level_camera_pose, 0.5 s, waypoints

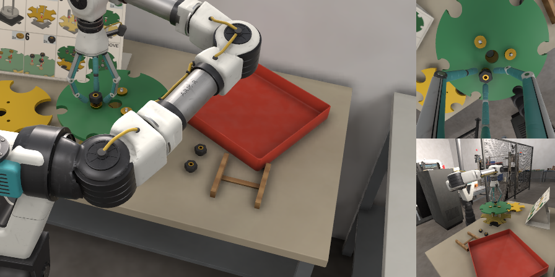R -224 936 1137, -1 100 -1, 10 0 -100, 44, tips 0 -28 199, 25 14 199, -24 14 200. Base. Camera 1140, 5 68 73, 100 -7 0
R444734534499600499510500400044t500500500i500500500m500500500 B500500500

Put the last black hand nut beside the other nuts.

R444734534499600500427499431010t500516497i481489495m520489494
